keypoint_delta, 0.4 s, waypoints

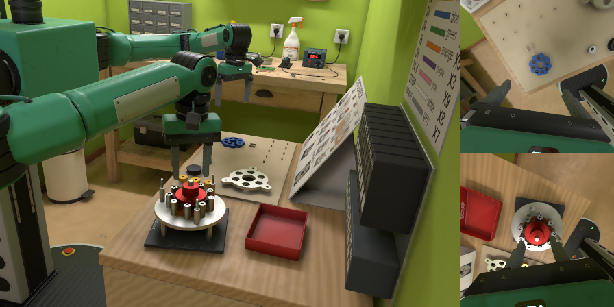R -61 359 706, 0 100 0, -96 0 -28, 52. L 30 348 1221, 0 100 0, -79 0 -61, 110. Camera 503, 2 41 91, 100 -6 0

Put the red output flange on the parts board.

R499516500498499498507500501 L500500500
